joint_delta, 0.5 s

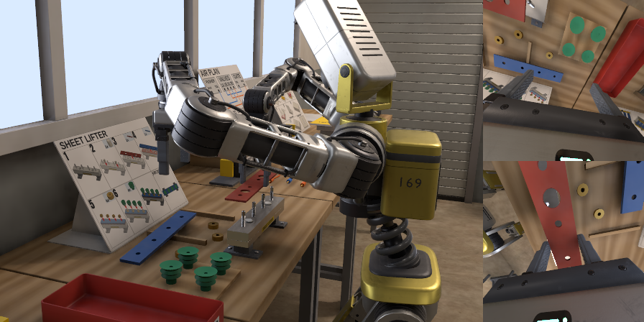R joints 122 38 -107 128 -68 79 -2, 313 -110 149, 1 -1 -100, 100 -7 1, 53. L joints 111 37 -86 96 109 -105 62, 430 150 248, 0 0 -100, 0 100 0, 110. Torso joints 380. Base. Camera -4 1193 526, 25 -94 -24, -96 -27 2

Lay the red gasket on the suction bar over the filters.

R486432506515491461594490 B500500500
